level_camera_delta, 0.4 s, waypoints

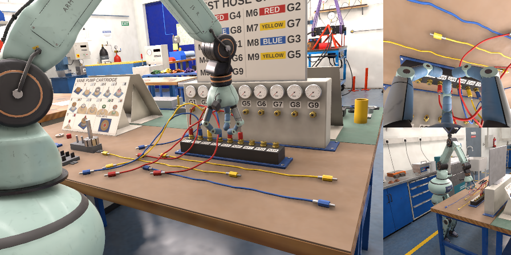R 78 258 893, 2 99 12, -69 -7 72, 21, tips 0 -19 133, 16 10 132, -16 9 132. Base. Camera 1179, -2 25 97, 100 9 0

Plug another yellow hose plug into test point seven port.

R472522485469483475501t500500500i500500500m500500500
